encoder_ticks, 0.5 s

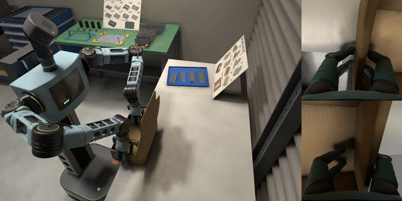R joints 104 21 -123 100 -84 68 -22, 439 -92 819, 2 -13 -99, 12 -98 13, 33, tips 19 -23 129, 19 26 131, -19 26 131, -19 -21 129. L joints 77 48 -93 120 -110 83 -6, 406 147 825, 10 2 -99, 18 -98 0, 7, tips 19 24 130, 19 1 129, -19 -2 129, -19 21 130. Torso joints 645. Base. Camera 816 -522 1687, -33 66 -67, 92 40 -6
3233,2285,648,3191,1090,2817,1796,33,19,-23,129,19,26,131,-19,26,131,-19,-21,129,2928,2599,986,3418,796,2990,1984,7,19,24,130,19,1,129,-19,-2,129,-19,21,130,645,0,0,2048

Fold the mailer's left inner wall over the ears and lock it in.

3264,2379,638,3286,1036,2752,1851,0,18,-4,122,19,-10,114,-19,-10,114,-19,10,115,2927,2595,985,3415,796,2990,1985,0,18,2,121,19,31,105,-19,29,106,-19,-11,113,645,0,0,2048
